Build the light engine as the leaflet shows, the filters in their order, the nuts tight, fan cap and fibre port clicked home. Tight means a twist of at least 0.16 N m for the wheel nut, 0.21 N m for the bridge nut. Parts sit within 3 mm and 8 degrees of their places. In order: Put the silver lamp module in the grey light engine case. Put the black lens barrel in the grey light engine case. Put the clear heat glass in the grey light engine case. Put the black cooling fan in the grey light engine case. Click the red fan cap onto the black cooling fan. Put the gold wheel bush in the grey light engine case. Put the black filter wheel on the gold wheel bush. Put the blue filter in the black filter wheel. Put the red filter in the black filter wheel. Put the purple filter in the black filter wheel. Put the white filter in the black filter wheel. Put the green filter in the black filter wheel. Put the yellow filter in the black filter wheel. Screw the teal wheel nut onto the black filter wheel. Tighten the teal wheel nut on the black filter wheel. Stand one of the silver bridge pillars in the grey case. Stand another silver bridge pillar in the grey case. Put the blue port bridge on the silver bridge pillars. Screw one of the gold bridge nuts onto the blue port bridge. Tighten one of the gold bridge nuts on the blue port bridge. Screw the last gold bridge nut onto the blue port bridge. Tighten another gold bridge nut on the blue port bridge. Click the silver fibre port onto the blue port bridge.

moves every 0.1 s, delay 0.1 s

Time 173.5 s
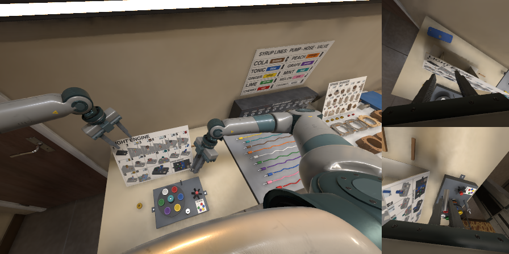C550 R504662316463586465548485413018e613591335 L418630340515599507556486582060e351550273

R476483486491497525500e512511485 L474497520497475497505
R476486485492497525500 L474498521497476497500
R475488484492498525500 L474500521497476497500
R475491483492498525500 L474502521497476497500
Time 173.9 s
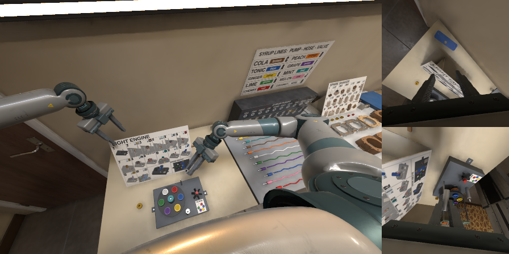C550 R497657311444569454555490417018e617594331 L410629347516598507531488594065e350550273

R476494484493498524500 L474504520497475497500
R481500487494499520500 L474506520497475497500
R487506491496499514500 L474508521497475497506
R493506494498500508500 L474511521497476497500e505505508
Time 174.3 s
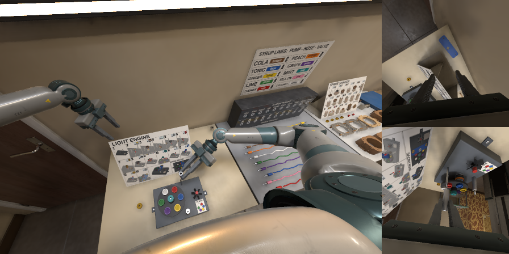C550 R489655306430549448559497419018e618603324 L401630354518598508504491600065e351551273

R497504497499500504500 L475515521497476497500
R499501498 L475522521497476497500
L476529521497476497500
L479537518497480498500
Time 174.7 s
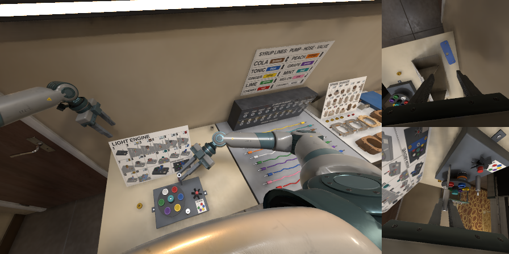C550 R487657305427543447559500419018e617607322 L393635361519598509477496597071e352554275

L483542514498484498500
L489544509499490499500
L494545504500494500500
L498544501
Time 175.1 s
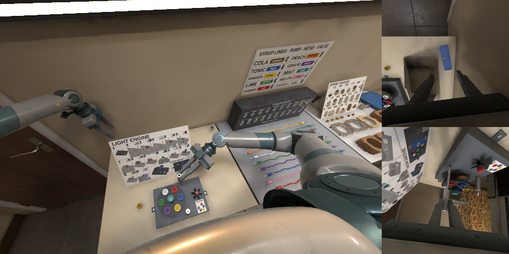C550 R487657305427543447559500419018e617607321 L387648366521597509458500591071e355561279

L500544499
L500544499
L500544500
L500544500
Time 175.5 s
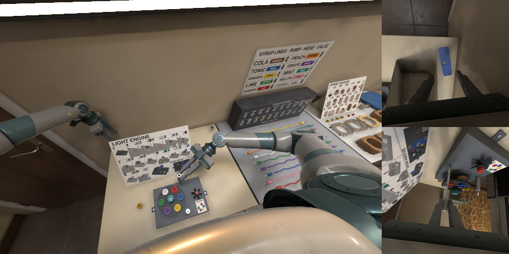C550 R487657305427543447559500419018e617607322 L386661367520597510456500590071e357569280

L500544500
L501545499e516525510
L501544499
L500544499
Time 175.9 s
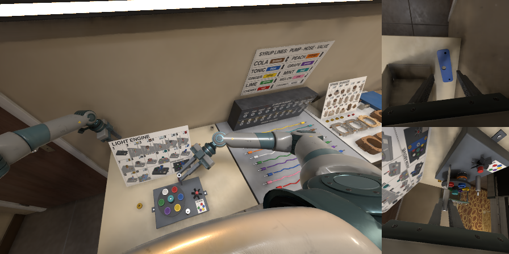C550 R487657305427543447559500419018e617607322 L386677367520597510456500590071e361577283

L500543499
L500537499
L500530499
L500519498
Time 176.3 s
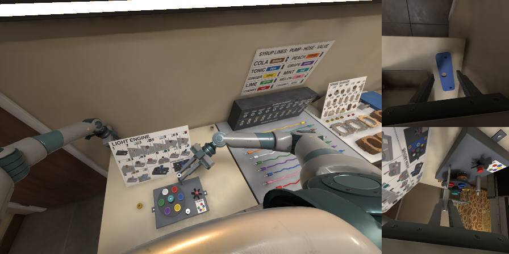C550 R487657305427543447559500419018e617607322 L386691367520597510456500590071e367585285

hold
L500503498
hold
hold
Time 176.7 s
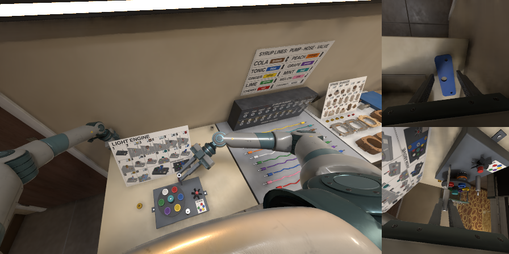C550 R487657305427543447559500419018e617607321 L386696367520597510456500590071e369588285

hold
R502501500 L500503499
R503502501 L499507499
R503504502 L499510499
R502505501 L499510499
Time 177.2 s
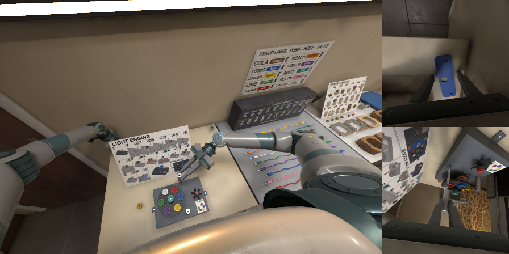C550 R488657305427543447559500419018e617607321 L386697367520597510456500590071e369589286

R501506500 L499508499
R500506499 L500505499
R500504498 L500502499
hold
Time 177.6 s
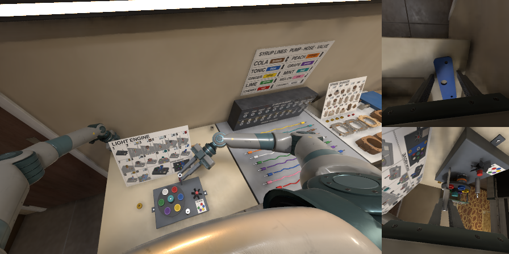C550 R488659306427542447559500419018e617608321 L385700367520597510456500590072e371591286

hold
L500502499500500500460
L500502499500500500460
L500502499500500500460
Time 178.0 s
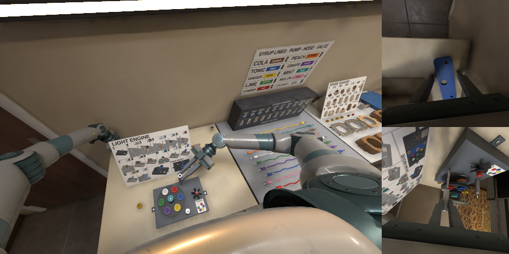C550 R488660306427543447559500419018e617608321 L385700367520597510456500590068e371591287

L500502499500500500490
L500502499500500500490
L500502499500500500490
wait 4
R500507500 L500493498
R499515500 L500483498
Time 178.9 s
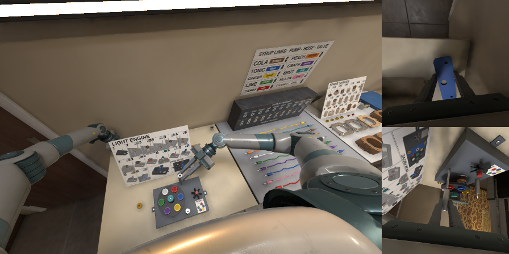C550 R488660306427543447559500419018e616608321 L385700367520597510456500590054e371591287

R499525500 L501466499
R500533499 L501452499
R501538499 L501443498
R501540499 L500440498
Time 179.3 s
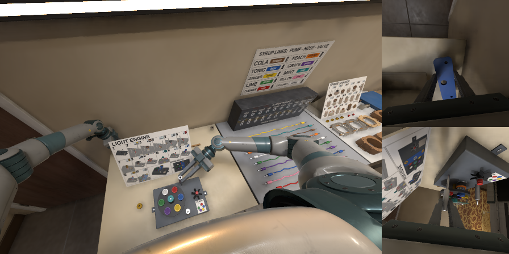C550 R488668306427542446559500419018e615612319 L385690367519598510456500590054e367586285

R501534499 L501438498
R501526499 L502437499e485465496
R501517499 L502437498e486466494
R501509499501500500514 L501437498e488466495
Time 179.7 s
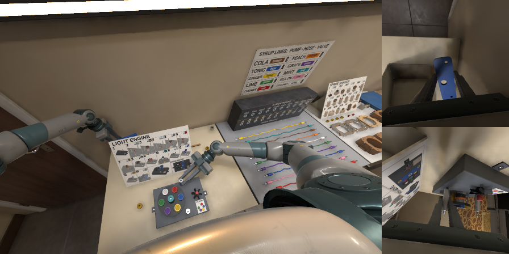C550 R488679306427542447559500419018e612617316 L386671367519598510456499590054e360574282

R500504499500500500509 L502438498e490468495
R500500499 L503438497500501500500e492470497
R501491499 L509438493500504500500e492469495
R502482500501500499500e505488509 L515439487500508501500
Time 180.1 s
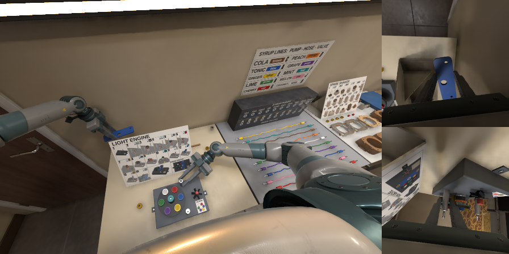C550 R488680306427542447559500419027e612619315 L386651366519598510456499590054e356563279

R510475504503500497500 L526445480500513502500
R518474510506499494503 L536453474500518502500
R532485517510499490500 L544463468500521503500
R541497524513498486500 L549472465499523503500
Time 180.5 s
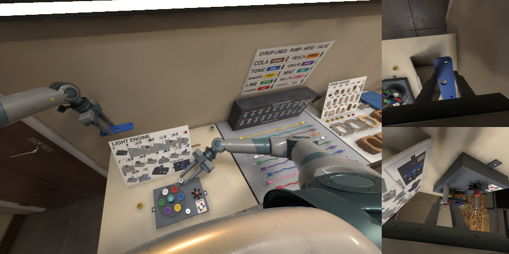C550 R491673308429547448559501419030e615613318 L394634361518598508470498595054e353554277

R546508530516498483500 L552482463499524503500
R546512535517498482505 L553490463499525502500
R543514540517497481500 L553497461499525502500e507496511
R538515544517497481500 L553501461499525501500e508498513
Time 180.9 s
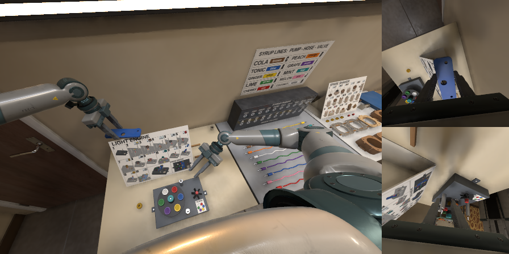C550 R505675318440567457561504421035e621601322 L410629350516599503496498600054e353550277

R534515548517497481500 L552504461499525501500e510500516
R530516552517497481504 L552507461499525501500e513503519
R528515555517497480500 L552510462499525500500e517507522
R526514556516496480500 L551512463498525500500e520508525
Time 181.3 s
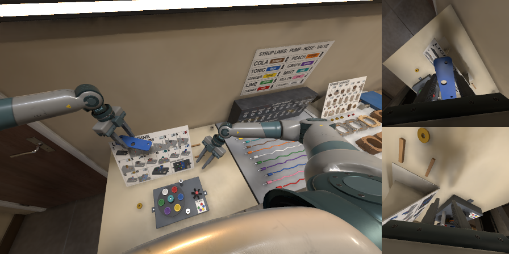C550 R516681333457585469565505424039e621595327 L427631338514599498523499597054e356549281

R526512558516496480500 L551515463498525500500e521510526
R525511559516496480507 L551517462498525500500e524511528
R524511559516496480500 L551519462498525499500
R524511557516497480500 L552518462498525499500
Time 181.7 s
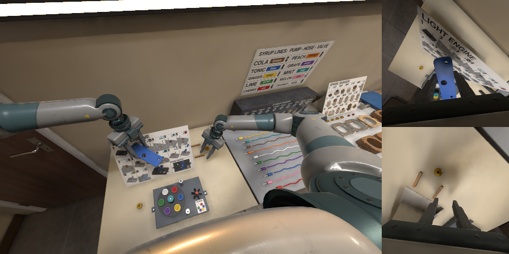C550 R524685352477596483569504428046e615592333 L444636326512599492550501587054e362552289

R522513550514497482500 L551519462498525499500
R518514541512497484500 L550518463498525499500
R512518526508498489500 L549517462498525498500
R505519514 L550516462498525498500
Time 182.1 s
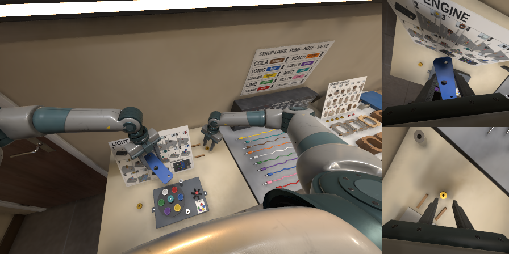C550 R531690368497600497572500431046e607591338 L460643315510599487572502570054e372557299

R503514505 L551516461498525497500e545519529
R500508500 L552518461498524497500e549522528
R500502499 L550523462497523497500e550525525
R500500498501500500500 L546528465497522497500e548531520
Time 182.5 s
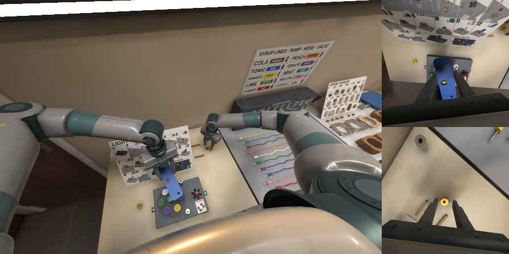C550 R532694370500600500572500431046e604593339 L476649303508598483588501547054e387563309

L536535472498517497500e540531513
L526539480499512498500e530533506
L515537488499507498500e519527501
L507531494e509524497
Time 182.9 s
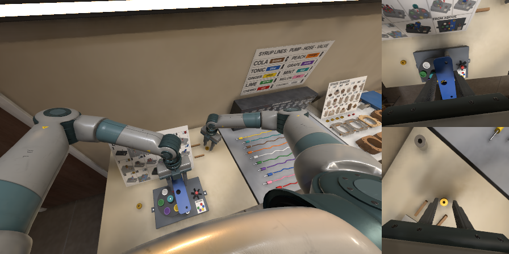C550 R531694370500600500572500431046e603593339 L488660295506598479595500530054e400573314

L502519497
R499499499 L500509499
hold
hold
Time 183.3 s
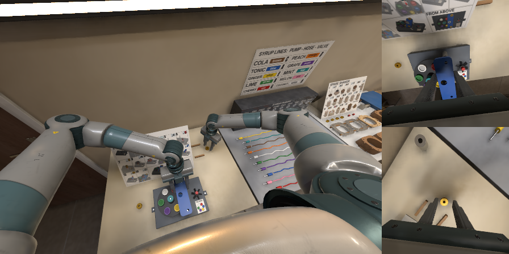C550 R532694370500600500572500431046e604593339 L489667294507597478596500528054e403579314

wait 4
R498498498
hold
hold
hold
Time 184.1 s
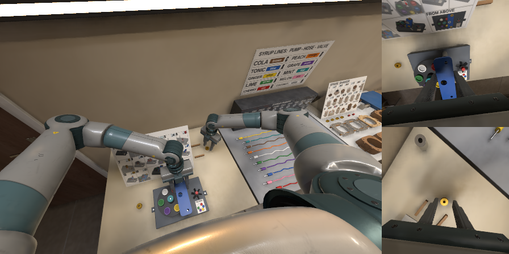C550 R531694370500600500572500431046e603593339 L489667294507597478596500528054e403579314

R497503499 L499501498500501500500
R496508499 L498503497
R496513499 L498505497
R498514500 L498506498
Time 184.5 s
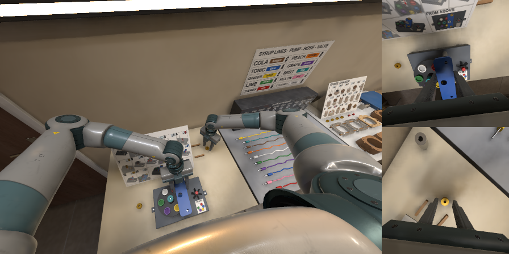C550 R531696370500600500572500431046e603594339 L489668294507597478596500528054e403580313

R498510500 L499506499
R498506500 L499506499
hold
hold
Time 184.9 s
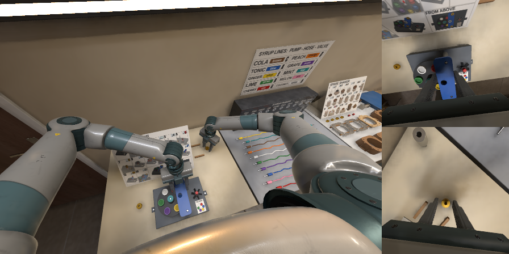C550 R530699371500600500572500431046e601596339 L489670294506597478596500528054e403581313

hold
R500499499500500500473
hold
hold
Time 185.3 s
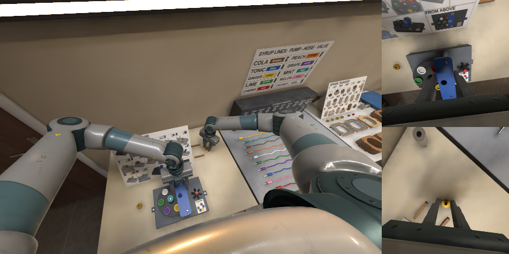C550 R530700371500600500572500431026e601596339 L489670294507597478596500528054e403582313

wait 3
R500499498500500500490 L499503498
L499507498
L499509498
R499497499 L499509498
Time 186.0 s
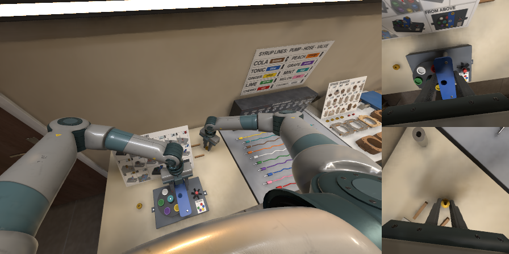C550 R530700371500600500572500431026e601596339 L489671294507597478596500527054e403582313

R499489498 L499507498
R498480496500499500500e502489505 L499505498500500500514
R495473485500496500500 L499503498501500500507
R492471471500491500500 L499500499
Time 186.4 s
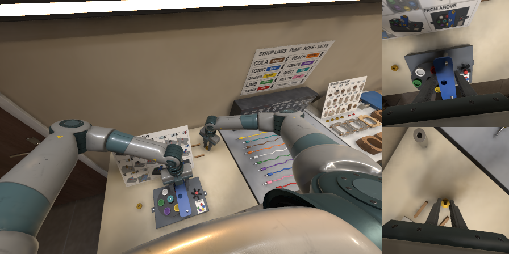C550 R530697370500600500572500431026e602595339 L489674294507597478596500527068e403584312

R487472454500486500500 L499491499
R483473441500482500500 L498482499
R479473434500480500500 L493471497500498501500
R478472431500479499500 L485465495501495502500
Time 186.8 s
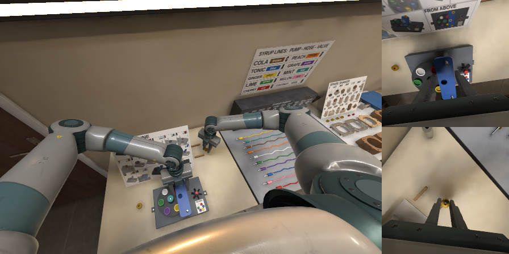C550 R528690361500600501579501439026e605591340 L488673294507597479596499527061e403583312

R477471432499478499500 L472473492502491503500
R475469434499478499500 L459487489504486504494
R470469436499478500500 L447504486505482505500e453496476
R464470438499478500500 L440516485505479505500
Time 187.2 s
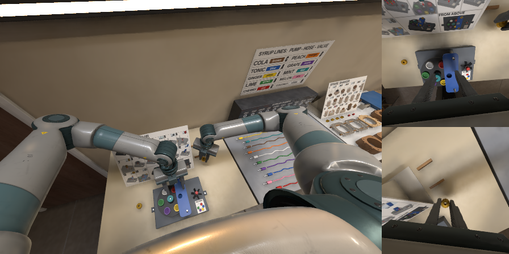C550 R519680337500600501592501462026e601592341 L481663292506598481593501535055e395577311

R457471443499477500500 L436524484506478505500
R451471447500477499500e432504521 L435528483506478505494
R446472453500478499500 L435529482506478505500
R444473459500479500500 L436529482506477505500
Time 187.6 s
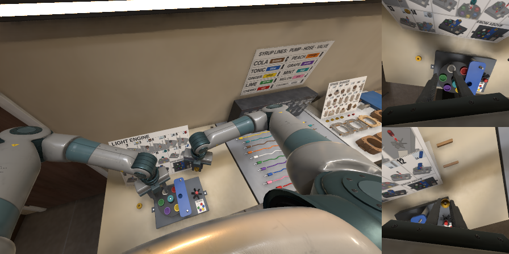C550 R507670319500600500599501486026e587594346 L462670288504599489582503557049e378580299

R450478468500483500500 L437529483507477504500
R461484476500486500500 L440530484507479504497
R475496485500491500500 L450535487506483503507e466510447
R487506491 L463539490504488502500
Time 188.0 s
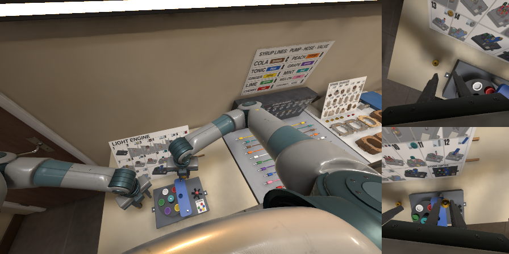C550 R492663308500600501600500507026e564594351 L442680283502600496565502576046e362584279

R495509496499498501500 L479537494502492501500
L491530497501496501500
L498519500
hold
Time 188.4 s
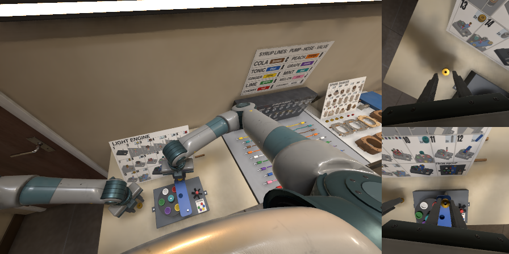C550 R488665306500600500599500511026e560596350 L433692281501600499556500583046e357589269

R501500499
hold
hold
hold
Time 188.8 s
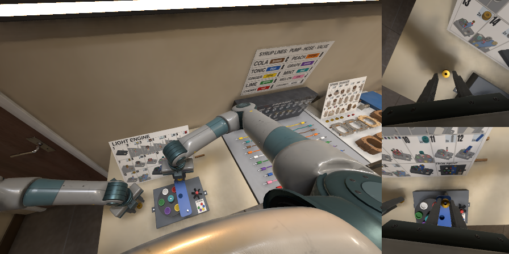C550 R488666306500600500599500511026e560596350 L432694281500600500556500583046e357590268

hold
R502499499
R503499499 L503499500
hold
R503500500
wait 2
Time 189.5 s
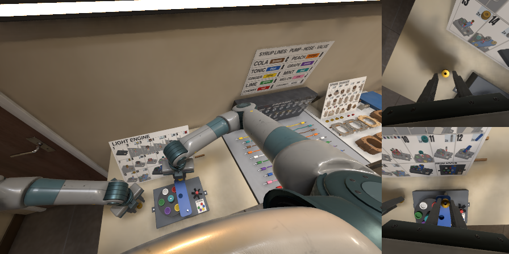C550 R488666306500600500599500511026e561596350 L433694281500600500556500583046e358590269

R501499499
hold
R501500499
R501502499
R502505499
R502508499
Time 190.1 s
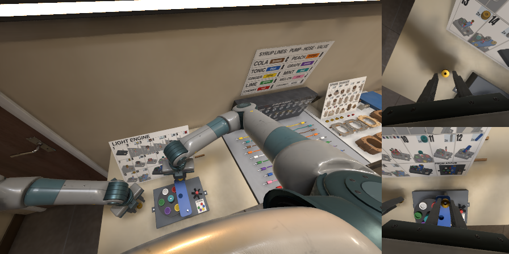C550 R488666306500600500599500511026e561596350 L433694281500600500556500583046e358590269

R501509499
R501509499
R500507499
hold
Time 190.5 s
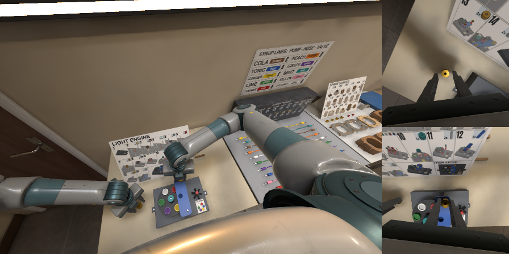C550 R488669306500600500599500511026e561597349 L433694281500600500556500583046e358590269

hold
hold
R501501500
R501502500501503500500
R501502500501521500500
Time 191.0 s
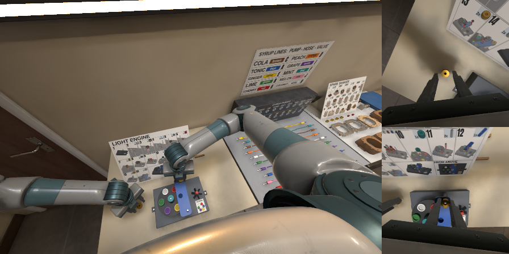C550 R488670306500600500599500511026e561598349 L433694281500600500556500583046e358590269

R501502500500542500500
R501502500500559500500
R501502500500566500500
R501502499500569500500
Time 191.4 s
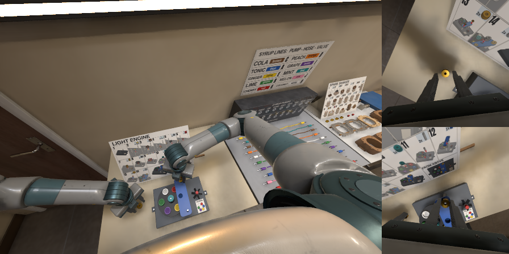C550 R488670306500600500595500468026e563603346 L433694281500600500556500583046e358590269

R501502499500570500500
R501502499500570500500
R501502499500570500500
R501502499500570500500
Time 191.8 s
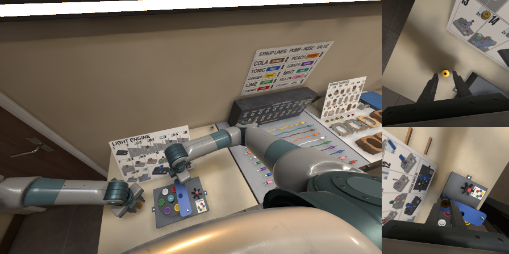C550 R488670306500600500546500411026e565613339 L433694281500600500556500583046e358590269

R501502499500570500500
R501502499500570500500e502527475
R501502499500569500500e501519482
R501502499500568500500e501510490
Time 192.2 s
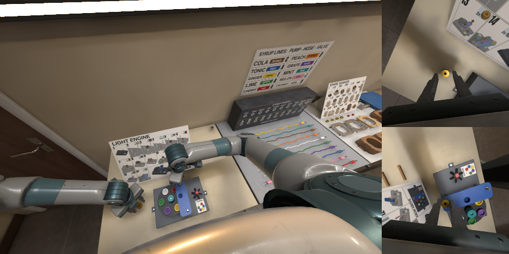C549 R488670306500600500471500404026e566623331 L433694281500600500556500583046e358590269

R501502499500567500500e500504496
R501502500500567500500e500503497
R501502500500567500500e501503497
R501502500500567500500e501501498
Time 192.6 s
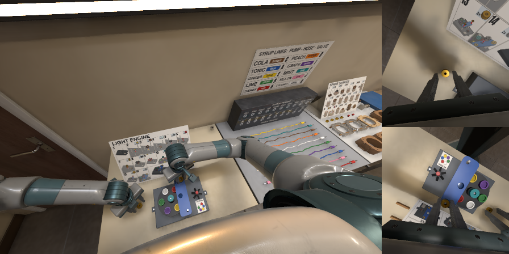C549 R488670306500600500414500449026e567626329 L433694281500600500556500583046e358590269

R501501500500567500500e501500499
R501501500500567500500e501497502
R501501500500567500500e501500500
R501501500500567500500
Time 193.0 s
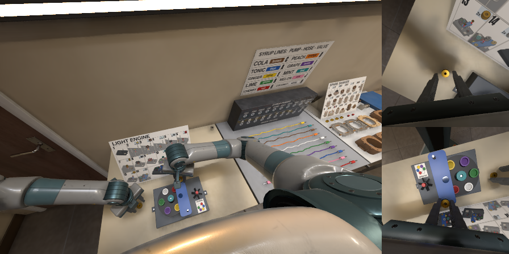C549 R488670306500600500402500519026e567626328 L433694281500600500556500583046e358590269

R501501501500568500500
R501501501500558500500
R502501501500538500500
hold
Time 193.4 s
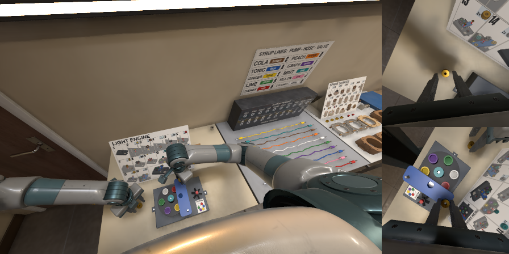C549 R488670307500600500437500577026e567631323 L433694281500600500556500583046e358590269

hold
hold
hold
R501499500500500500500
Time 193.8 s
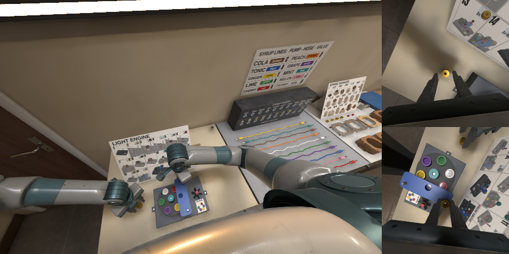C549 R488670306499600499445500583026e567633321 L433694281500600500556500583046e358590269

hold
hold
hold
R501499499
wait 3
R501499499500500500514
R501499499500500500508
hold
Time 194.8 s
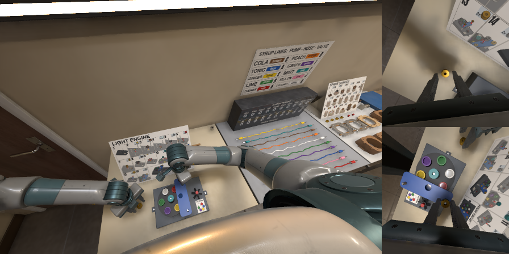C550 R488670306499600499445500583041e566633320 L433694281500600500556500583046e358590269

hold
hold
R501500500500500500504
hold
hold
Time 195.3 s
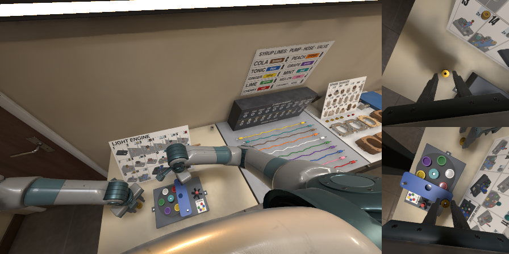C550 R488670306500600499445500583034e566633320 L433694281500600500556500583046e358590269

R501499499
R501500499500487500500
R501501499500465500500
R501501500500444500500
R501500500500433500500
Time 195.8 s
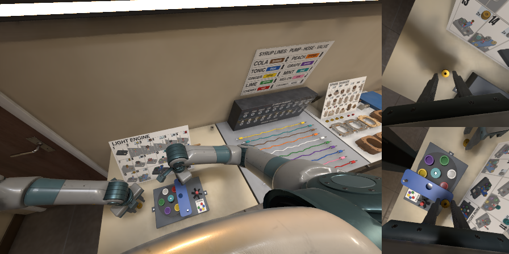C549 R488670306500600499434500575034e566631322 L433694281500600500556500583046e358590269

R501500500500428500500
R502499499500427500500
R502499499500426500500e497462533
R502499499499426500500
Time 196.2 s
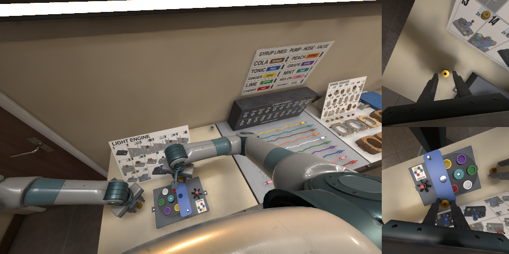C550 R488671306501600500400501509034e566621333 L433694281500600500556500583046e358590269

R501499499499426500500
R501499499499427500500
R501499499499427500500
R501499499499426500500e492463523
